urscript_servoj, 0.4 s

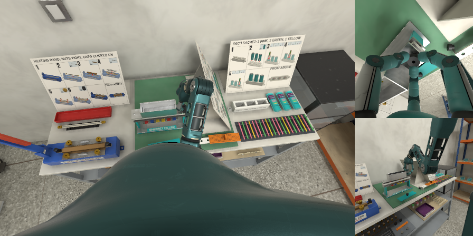R joints 21 18 107 27 -89 155, 503 -90 164, 3 10 -99, -97 -25 -6, 19, tips 0 -18 151, 15 9 151, -16 9 151. Torso joints 748. Base. Head -7 62. Camera 94 -7 824, 47 -6 -88, -12 -99 0
servoj([0.3608, 0.3074, 1.8753, 0.4645, -1.5598, 2.7068])
rq_move(222)
set_thumb([0.000, -0.018, 0.151])
set_index([0.015, 0.009, 0.151])
set_middle([-0.016, 0.009, 0.151])
set_torso([0.748])
set_base([0.000, 0.000, 0.0000])
set_head([-0.1214, 1.0818])

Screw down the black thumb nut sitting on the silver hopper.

servoj([0.4046, 0.3997, 1.7254, 0.7149, -1.7538, 2.3177])
rq_move(215)
set_thumb([0.000, -0.020, 0.151])
set_index([0.016, 0.009, 0.151])
set_middle([-0.016, 0.010, 0.151])
set_base([0.000, 0.000, -0.0002])
